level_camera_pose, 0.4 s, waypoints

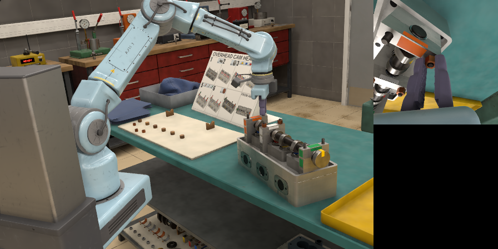R 211 368 1184, 0 100 0, 35 0 94, 12. Base. Camera 535, -3 32 95, 100 9 0
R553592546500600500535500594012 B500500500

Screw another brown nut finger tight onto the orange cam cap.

R553592546500600500573500569000
